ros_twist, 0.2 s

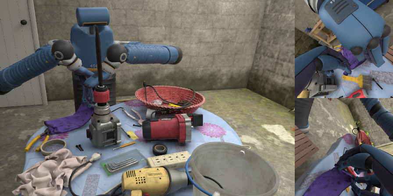R 793 -75 818, 16 -3 -99, -36 93 -9, 0, tips 14 35 143, 24 47 141, 6 47 141, -9 36 58. L 873 -44 818, -3 -1 -100, -35 94 0, 2, tips 14 -32 144, 23 -49 142, 6 -49 141, -9 -36 58. Camera 1753 -85 1203, -88 28 -38, 28 96 4

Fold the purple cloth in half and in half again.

right_twist: {linear: {x: -0.021, y: 0.053, z: 0.071}, angular: {x: 0.00, y: 0.00, z: 0.00}}
right_gripper: {position: 0.000}
right_thumb: {thumb_x: 0.000, thumb_y: 0.000, thumb_z: 0.000}
right_index: {index_x: 0.000, index_y: 0.000, index_z: 0.000}
right_middle: {middle_x: 0.000, middle_y: 0.000, middle_z: 0.000}
right_ring: {ring_x: 0.000, ring_y: 0.000, ring_z: 0.000}
left_twist: {linear: {x: -0.020, y: 0.055, z: 0.072}, angular: {x: 0.00, y: 0.00, z: 0.00}}
left_gripper: {position: 0.000}
left_thumb: {thumb_x: 0.000, thumb_y: 0.000, thumb_z: 0.000}
left_index: {index_x: 0.000, index_y: 0.000, index_z: 0.000}
left_middle: {middle_x: 0.000, middle_y: 0.000, middle_z: 0.000}
left_ring: {ring_x: 0.000, ring_y: 0.000, ring_z: 0.000}
